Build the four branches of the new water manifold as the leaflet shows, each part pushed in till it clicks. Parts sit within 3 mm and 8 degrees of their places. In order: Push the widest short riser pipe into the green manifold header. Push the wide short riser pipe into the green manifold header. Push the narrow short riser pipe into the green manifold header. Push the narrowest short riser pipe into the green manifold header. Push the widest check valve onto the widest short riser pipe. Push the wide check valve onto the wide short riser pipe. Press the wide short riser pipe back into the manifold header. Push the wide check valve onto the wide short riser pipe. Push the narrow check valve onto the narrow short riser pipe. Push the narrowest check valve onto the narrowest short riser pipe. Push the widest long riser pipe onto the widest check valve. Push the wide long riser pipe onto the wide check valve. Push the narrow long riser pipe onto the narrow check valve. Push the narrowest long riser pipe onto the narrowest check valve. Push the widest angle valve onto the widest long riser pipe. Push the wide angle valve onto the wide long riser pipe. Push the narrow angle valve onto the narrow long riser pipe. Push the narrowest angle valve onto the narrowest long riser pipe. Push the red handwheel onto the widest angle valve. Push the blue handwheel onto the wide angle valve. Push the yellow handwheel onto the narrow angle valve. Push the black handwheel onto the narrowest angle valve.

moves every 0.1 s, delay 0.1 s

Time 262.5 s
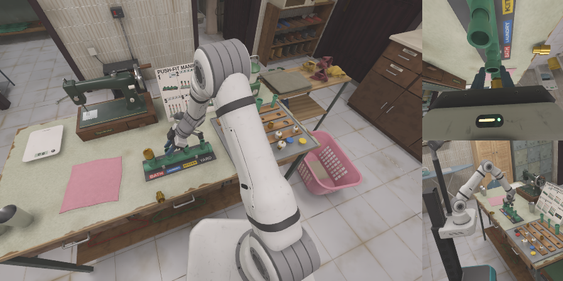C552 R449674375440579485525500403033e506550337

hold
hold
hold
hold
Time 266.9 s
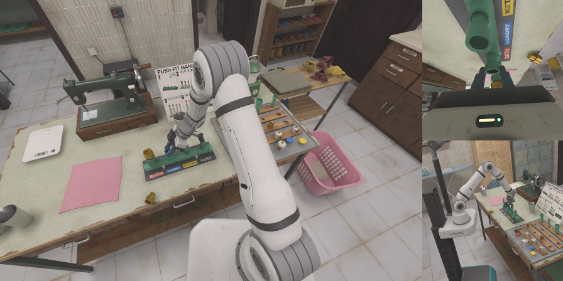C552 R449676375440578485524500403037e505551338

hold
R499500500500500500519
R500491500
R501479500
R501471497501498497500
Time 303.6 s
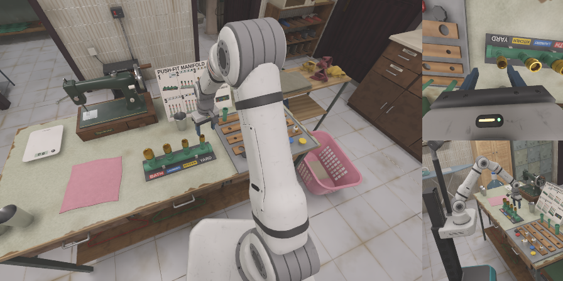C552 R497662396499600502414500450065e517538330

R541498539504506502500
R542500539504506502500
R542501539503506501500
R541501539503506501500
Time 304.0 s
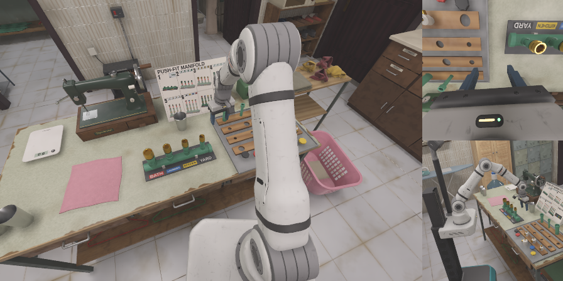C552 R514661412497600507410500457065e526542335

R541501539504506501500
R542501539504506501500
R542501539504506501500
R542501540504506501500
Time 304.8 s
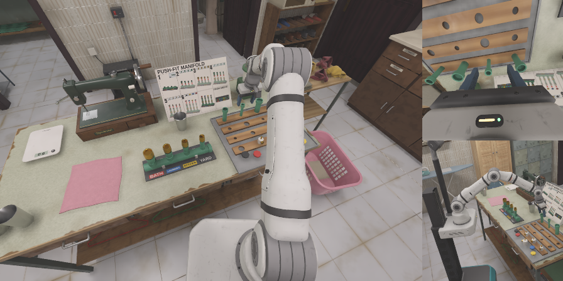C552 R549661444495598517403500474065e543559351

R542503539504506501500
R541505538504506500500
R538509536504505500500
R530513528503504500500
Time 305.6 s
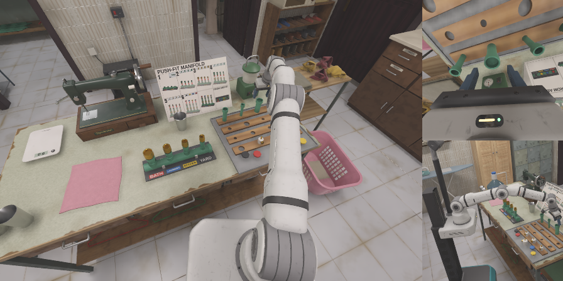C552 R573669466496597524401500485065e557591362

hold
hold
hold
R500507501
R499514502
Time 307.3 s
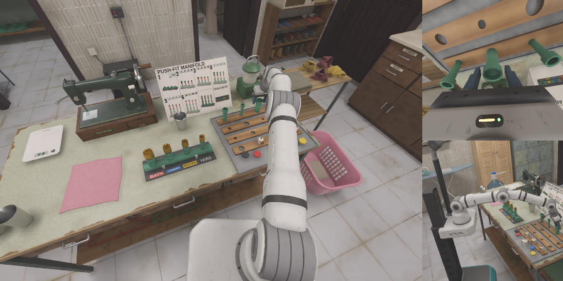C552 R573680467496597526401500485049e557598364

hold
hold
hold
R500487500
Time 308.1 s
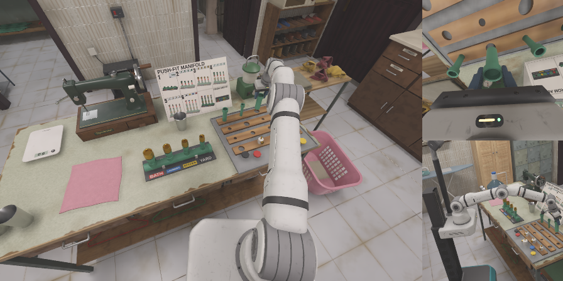C552 R572668466496596526401500485040e557591362

R469462477
R462469472
R459476470
R456481470
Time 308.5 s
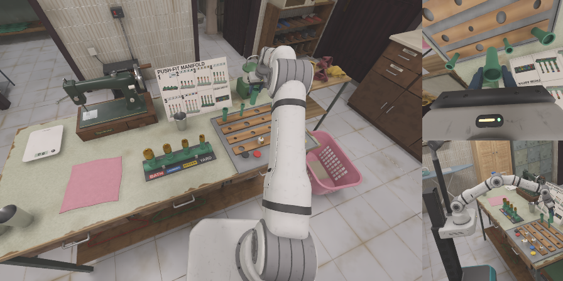C552 R559653457497596526401500485040e550568355

R455485469
R455487468
R456489468
R455491468
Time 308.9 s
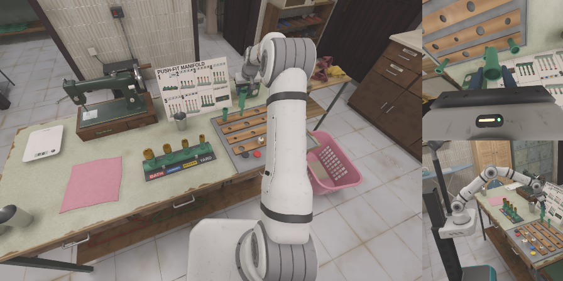C552 R540647444497596526401500485040e541552346

R455493468
R455493468
R455494468
R454495468
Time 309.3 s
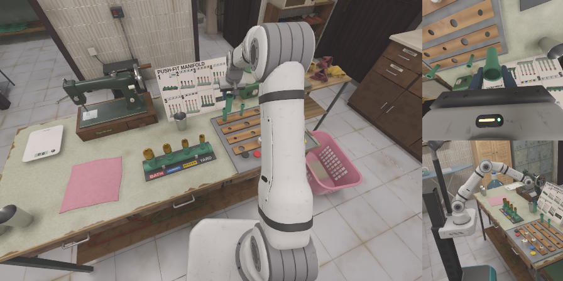C552 R521644432496596526401500485040e532542336

R454495468499501500500
R454495468
R455495468
R455496468
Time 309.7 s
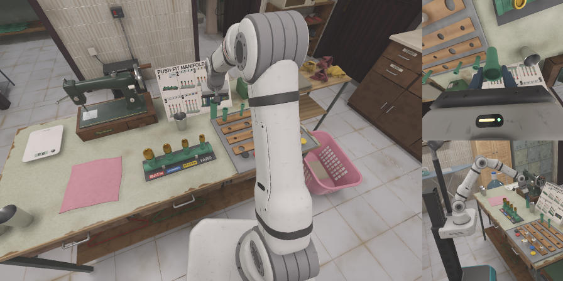C552 R502642419497597526401500486040e524535328

R455496468
R455496468
R455495469
R454495469
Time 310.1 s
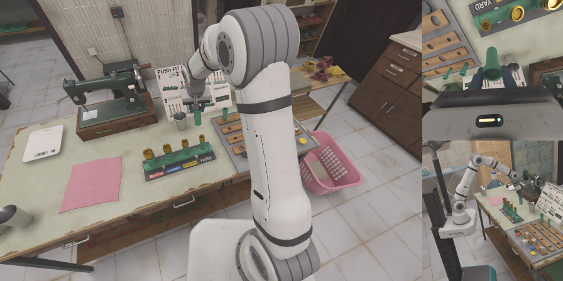C552 R483641406497597526401500486040e516531320

R454495468
R455495468
R455495468
R455496468
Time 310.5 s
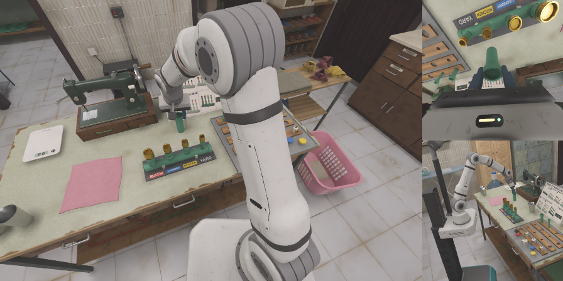C552 R464639393497597526401500486040e509529313

R454496469
R454497469
R455499469
R458503470
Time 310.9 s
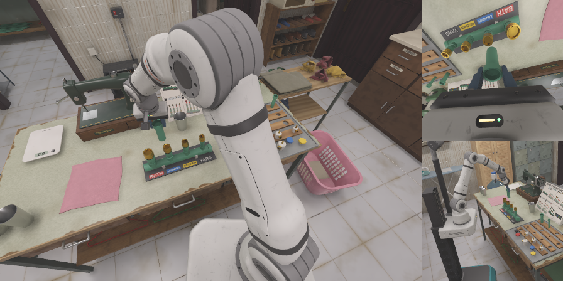C552 R444637380497597526401500486040e501530307

R463507474
R475513483
R487517491
R495512497
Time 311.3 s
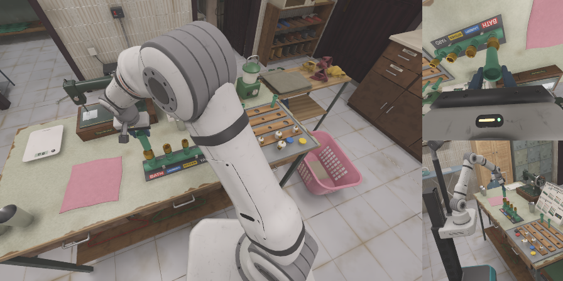C552 R431641371497597526401500486040e493532305

hold
hold
hold
hold
R501502499
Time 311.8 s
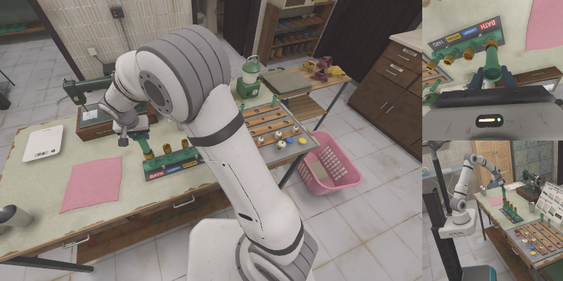C552 R430644370496597525401500486040e491533305

R501504499
R501505498
R500506499
R500506499
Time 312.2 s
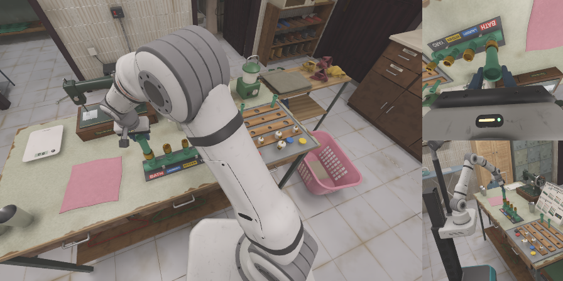C552 R431645370496597525401500486040e491534305

R500506500
R500505500
R500505500
R500506500
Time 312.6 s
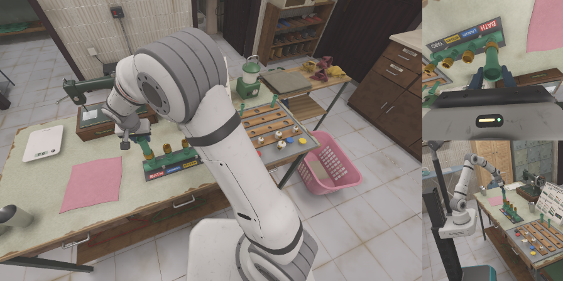C552 R431647370496597526401500486040e490535306

R500506500
R500506500
R500506500
R500507500
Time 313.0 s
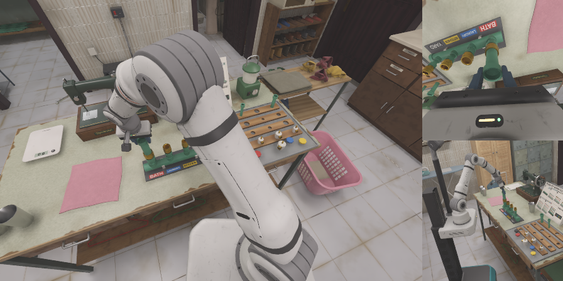C552 R430650370496597526401500486040e489535307

hold
R500507500
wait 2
R500504500
R500502500
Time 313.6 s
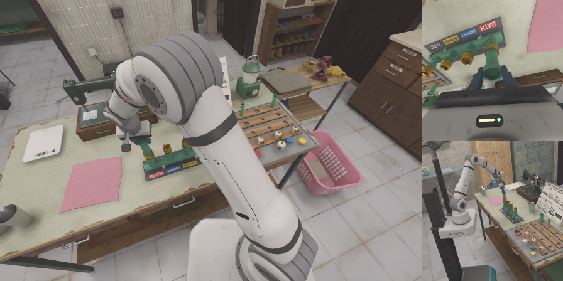C552 R430650370496596526401500486040e489536307

R500501500
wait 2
R500501500500500500514
R500501500500500500510
hold
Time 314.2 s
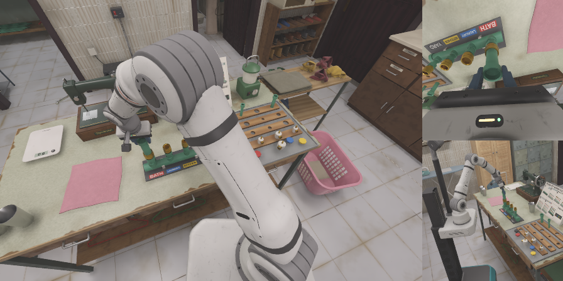C552 R430650370496597526401500486042e489536307

hold
R501493500500500500508
R501481500
R504474503500500499500
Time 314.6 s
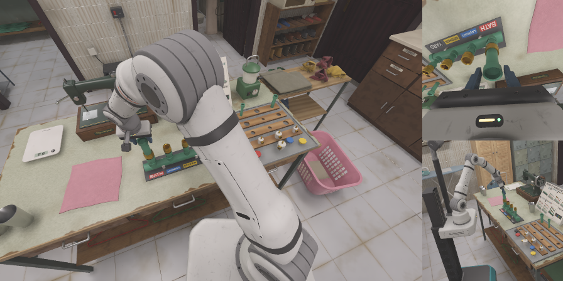C552 R431648370496597526401500486054e490535307

R510476508499500499500
R521485518498500500500
R532495528497500500500
R540503534496500499500
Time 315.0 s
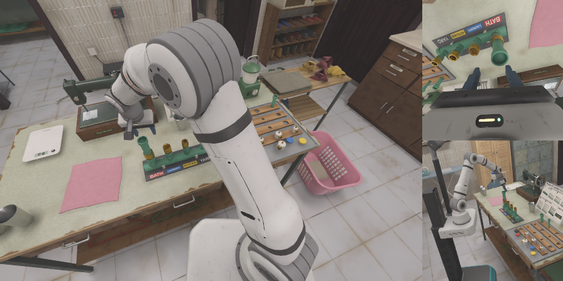C552 R437640375497597524401500486058e495532306

R542508536496500499500
R541511537497500499500
R542511537497500500500
R542512536497500500500
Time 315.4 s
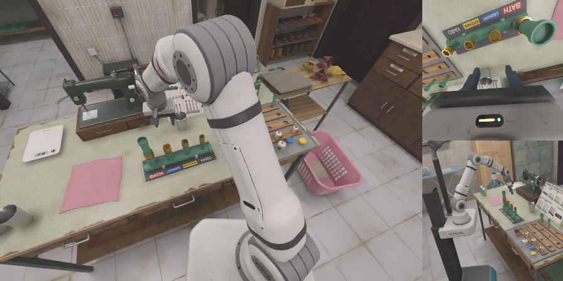C552 R454644390498598519401500486058e501533314

R542511536497500499500
R541511536497500499500
R541512536497500499500
R542512536497500499500
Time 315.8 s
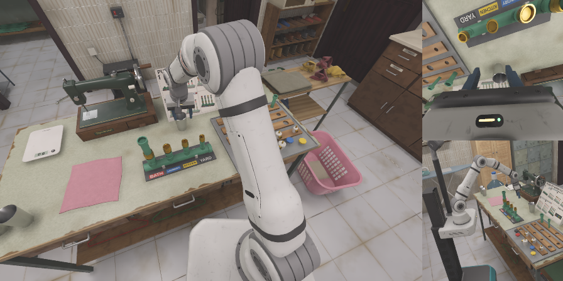C552 R472648405498599514401500486058e507538325

R542512536497500499500
R542511536497500499500
R541511536497500500500
R541511537497500500500
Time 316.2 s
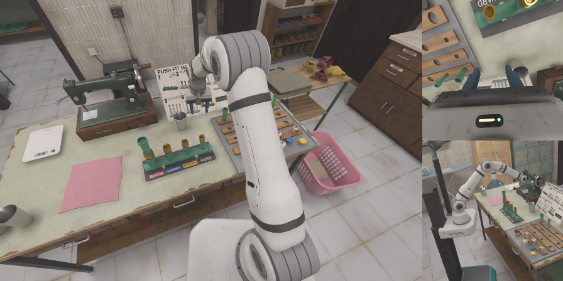C552 R489653419499600509401500486058e514545336

R542512536497500499500
R542512536497500499500
R541513536497500499500
R539516535497500499500
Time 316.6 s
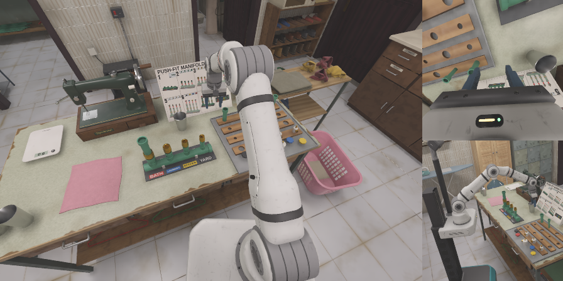C552 R507658434500600504401500486058e521557348

R536519532497500499500
R528521525
R518521515499500500500
R508516507
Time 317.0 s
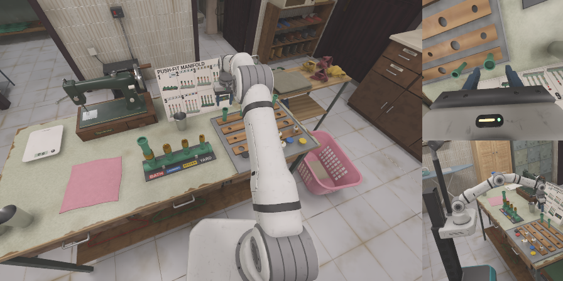C552 R520667446500600500401500485058e528573358

R502508502
hold
hold
hold
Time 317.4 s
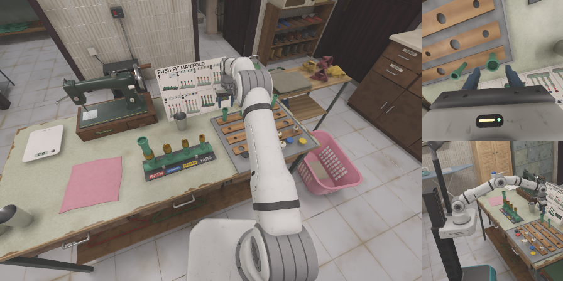C552 R522670447500600500401500486058e529578360

R500507500
R500514500
R500518500
R500517500501500500500
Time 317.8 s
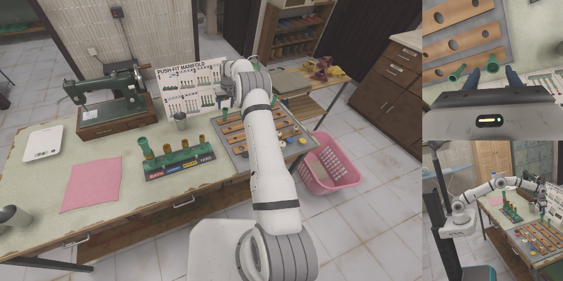C552 R522674447500600499401500486058e529579361

R500516500
R500515500
R500509500
hold
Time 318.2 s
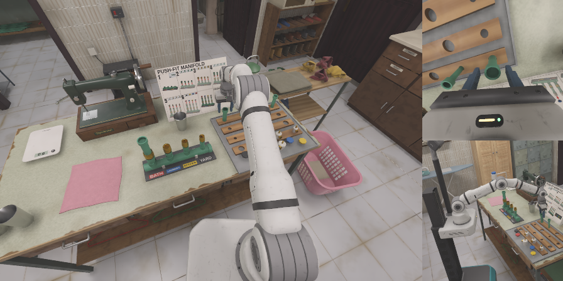C552 R522680447500600500401500486058e529583362

hold
R500499500500500500465
hold
hold
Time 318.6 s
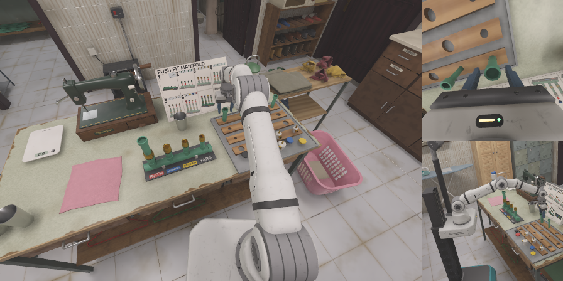C552 R522680447500600500401500486057e529583362

hold
hold
hold
hold
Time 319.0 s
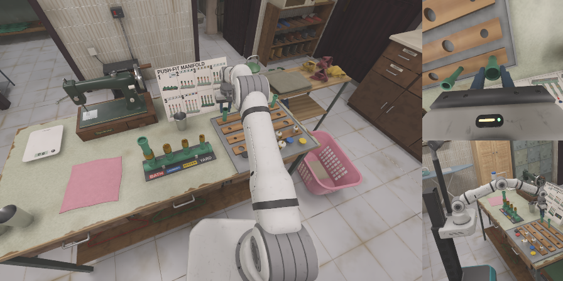C552 R522680447500600500401500486033e529583362

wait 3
R500487499
R499474498500500501500
R494465494
R488465487
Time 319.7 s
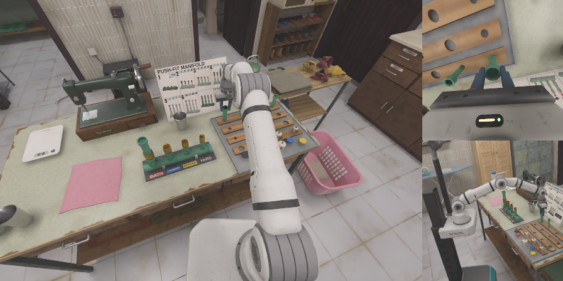C552 R521675447500600500401500486033e529580361

R478468477
R470471468
R465474463
R464477462
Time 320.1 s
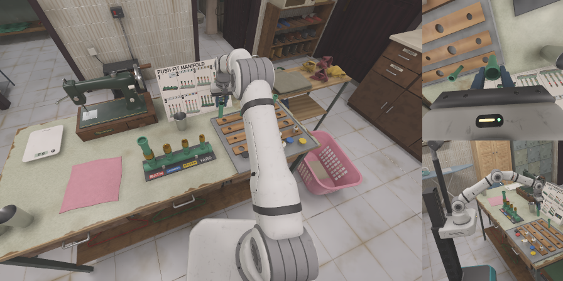C552 R513662439500600501401500485033e525565353

R464479462
R464480462
R463480462
R463480462
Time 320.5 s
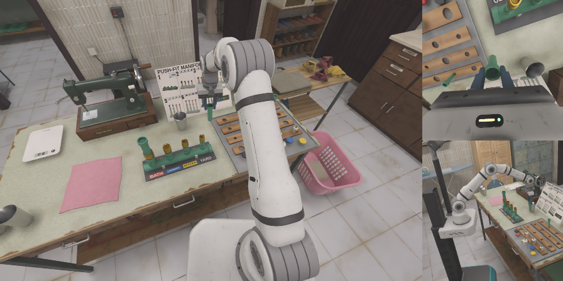C552 R498653423500600501401500486033e518551342

R464480462
R464480462
R463480462
R463481462
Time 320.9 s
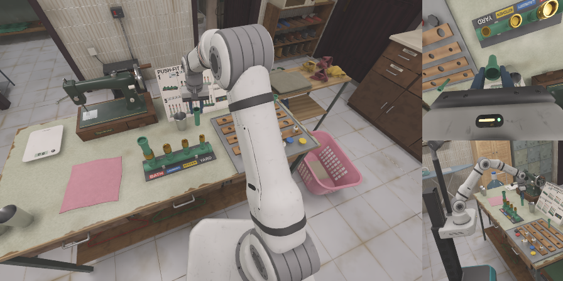C552 R482645408500600501401500486033e512541331

R463483461
R463485461
R462488461
R463492461
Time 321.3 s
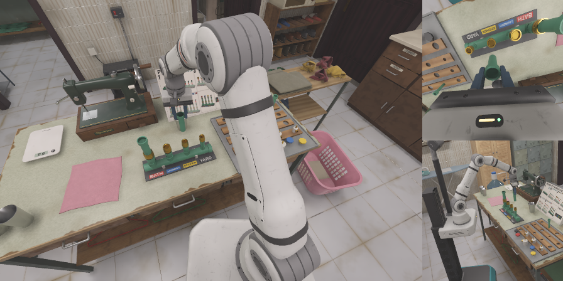C552 R467638392500600501401500486033e507534320

R467501466
R473510472499499500500
R483518483
R492520492
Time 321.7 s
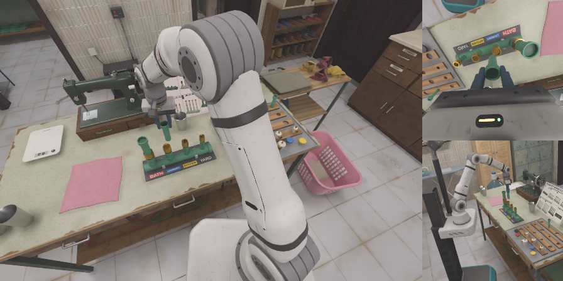C552 R453638378500600500401500485033e502532313

R498513498
hold
R500500500
hold
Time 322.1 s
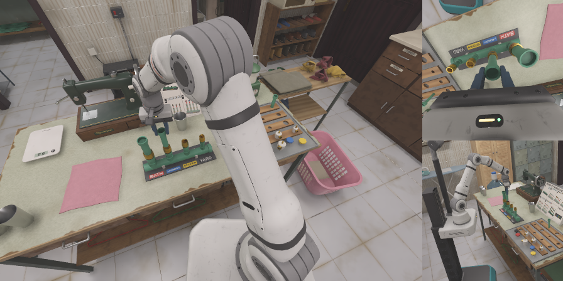C552 R451643376500600500401499485033e500534314

hold
R500502501
R500504501
R500506502
R500506501
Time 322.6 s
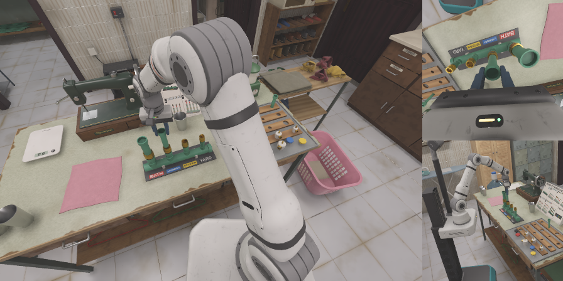C552 R451644376500600500401500485033e500534314

R500505501
R500505500
R500506500
R500506499
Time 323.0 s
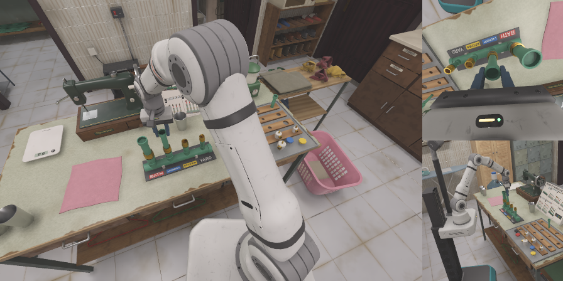C552 R451647376499600500401499485033e499535315

R500506500
R500505500
R500506500
R500506500
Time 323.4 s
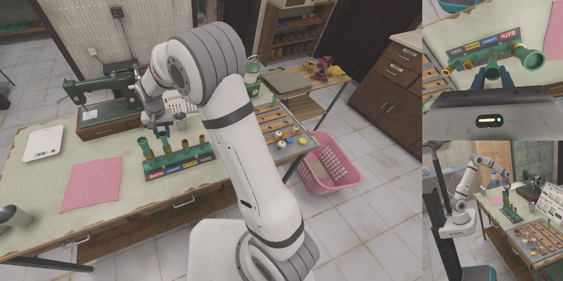C552 R450649376500600500401500485033e498536316

R500506499
R500508500
hold
hold
R500504500
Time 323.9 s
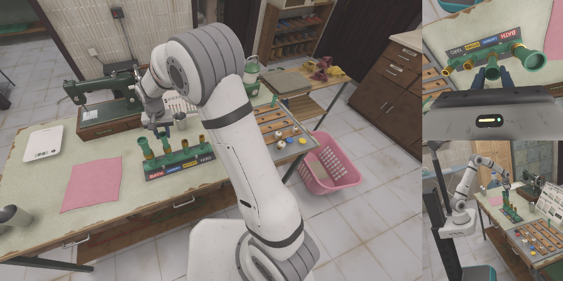C552 R450650377500600500401500485033e497537317

R500501500
R500500500
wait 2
R500500500500500500514
R500500500500500500510
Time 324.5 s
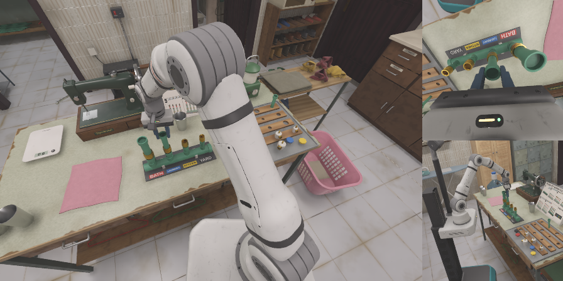C552 R450650376500600500401500485033e498536317

hold
hold
hold
hold
R500493500500500500510
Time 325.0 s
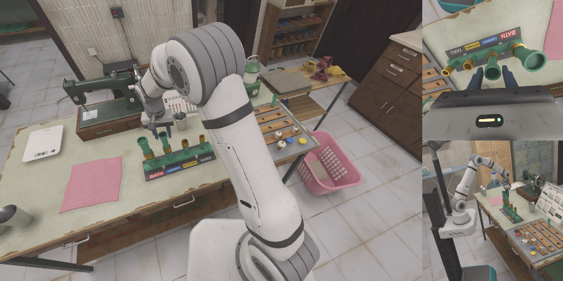C552 R450650376500600500401500485043e498536317

R500482500
R504474502501501500500
R512476507
R523483516502502500500
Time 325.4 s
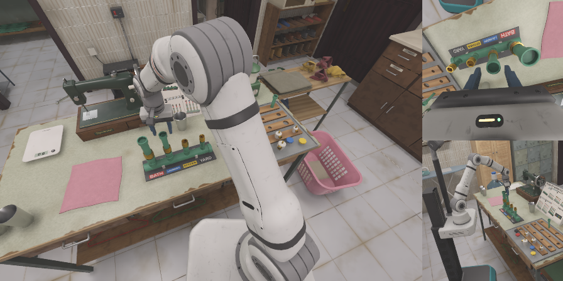C552 R452642377500600501401500485053e500534315

R535492525503503500500
R543499530505504500500
R546504531505504500500
R546507531505504501500
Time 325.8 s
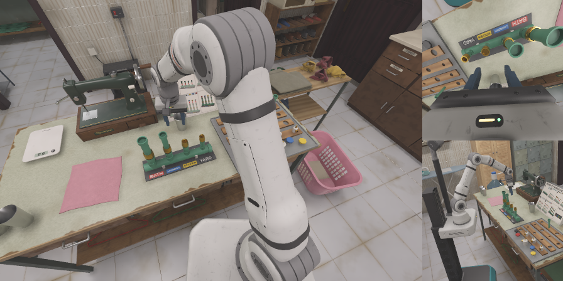C552 R466640387500600506401500490053e507531315

R546508532505504501500
R547508532505504500500
R546508532505504499500
R546508532505504500500
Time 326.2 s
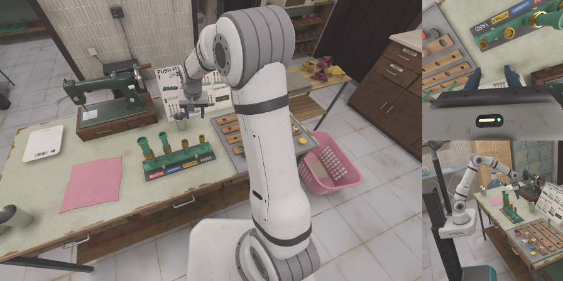C552 R486643400499599512400500495053e515532320

R546507532505504500500
R546507531505504500500
R546508531505504499500
R546508532505504499500
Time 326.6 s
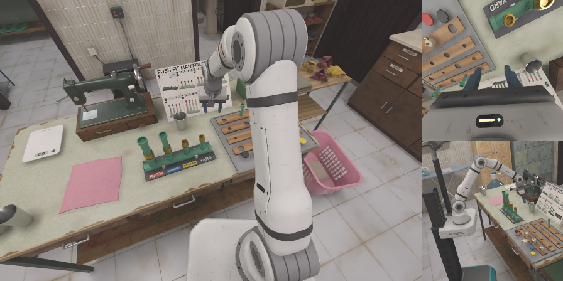C552 R505646413500598519400499501053e522535326

R546508532505503500500
R546507532506504500500
R546507532505504499500
R546507532505504499500
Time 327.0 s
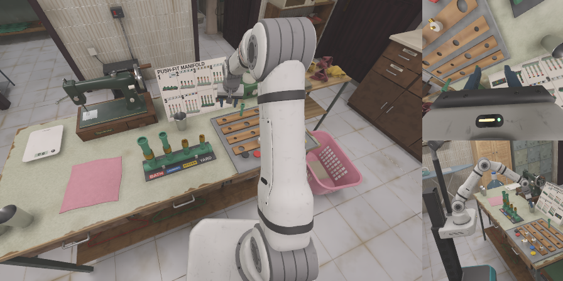C552 R525650426501597526400500506053e530539333

R546507532505504499500
R547508531505504500500
R547507532505504499500
R547507532506504499500
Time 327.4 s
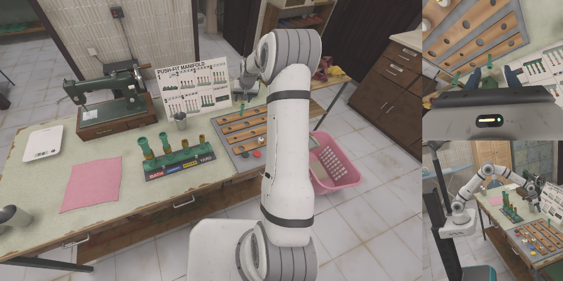C552 R544653439503595531401500512053e539546341

R546507532506504499500
R546507531505504499500
R546507532505504499500
R547508532505504499500
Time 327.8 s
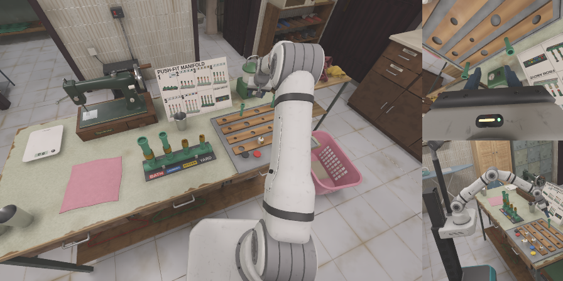C552 R564656452507592538402500517053e547555348

R547508532505504499500
R547508532505504499500
R546509532505504499500
R544511530505504499500
